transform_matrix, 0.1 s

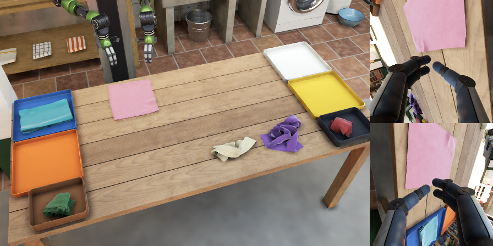R 413 -62 151, 68 14 -72, 69 20 70, 4, tips 0 -11 146, 12 10 147, -12 10 147. L 462 141 156, 64 -24 -73, -64 35 -68, 4, tips 0 11 146, 12 -10 147, -12 -10 147. Base. Camera 2057 -150 1393, -64 20 -74, 31 95 0
right matrix: -0.237 0.689 0.685 0.413 0.971 0.195 0.140 -0.062 -0.037 0.698 -0.715 0.151; gripper: 0.004; thumb: 0.000 -0.011 0.146; index: 0.012 0.010 0.147; middle: -0.012 0.010 0.147
left matrix: -0.419 -0.643 0.641 0.462 -0.905 0.352 -0.239 0.141 -0.072 -0.680 -0.730 0.156; gripper: 0.004; thumb: 0.000 0.011 0.146; index: 0.012 -0.010 0.147; middle: -0.012 -0.010 0.147
base: 0.000 0.000 0.000

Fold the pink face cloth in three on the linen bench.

right matrix: -0.272 0.729 0.628 0.432 0.962 0.211 0.172 -0.091 -0.007 0.651 -0.759 0.158
left matrix: -0.275 -0.728 0.628 0.449 -0.962 0.214 -0.172 0.117 -0.009 -0.651 -0.759 0.162
